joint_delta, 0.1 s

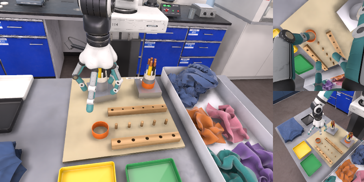R joints 17 26 109 0 45 -109, 542 -142 191, 0 0 -100, -5 100 0, 77, tips 0 -46 147, 113 -36 129, 27 38 147, -27 38 147, -113 -36 129. Torso joints 756. Camera 995 -156 548, -74 23 -63, 21 97 11

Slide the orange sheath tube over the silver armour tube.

R492559454496483491501t500500500i499500500m500500500r500499500l500500500
